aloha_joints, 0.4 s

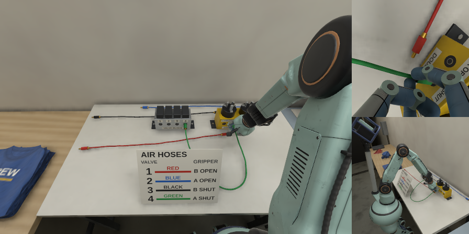R joints 27 22 123 51 11 -63, 434 -207 56, 36 -8 -93, 91 -19 37, 16, tips 0 28 100, 10 4 142, -9 4 142. Torso joints 281. Base. Camera 50 193 670, 66 -15 -74, -22 -98 0
[0.477, 0.387, 2.144, 0.892, 0.189, -1.107, 0.11, 0.000, 0.028, 0.100, 0.010, 0.004, 0.142, -0.009, 0.004, 0.142, 0.281, 0.000, 0.000, 0.000]

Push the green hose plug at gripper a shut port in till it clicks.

[0.466, 0.403, 2.102, 0.774, 0.202, -0.978, 0.00, 0.000, 0.027, 0.100, 0.001, 0.002, 0.137, 0.000, 0.001, 0.137, 0.281, 0.000, 0.000, 0.000]
